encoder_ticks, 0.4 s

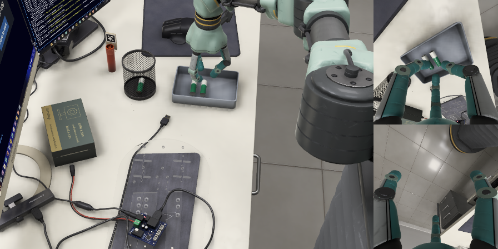R joints 90 40 -82 97 -131 122 105, 519 -217 1037, 0 0 -100, 0 100 0, 142, tips 0 -82 147, 71 41 147, -71 41 147. L joints 75 -6 99 62 -55 -87 58, 563 416 807, 0 0 -100, 2 -100 0, 27, tips 0 22 146, 19 -11 147, -19 -11 146. Torso joints 405. Camera -431 359 1708, 67 6 -74, 12 -99 2
3074,2508,1121,3155,557,3436,3242,142,0,-82,147,71,41,147,-71,41,147,2896,1976,3170,2753,1422,1052,2713,27,0,22,146,19,-11,147,-19,-11,146,405

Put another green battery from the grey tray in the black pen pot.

3074,2507,1120,3154,557,3436,3242,142,0,-82,147,71,41,147,-71,41,147,2880,1983,3170,2729,1425,1067,2720,28,0,22,146,19,-11,147,-18,-11,146,405
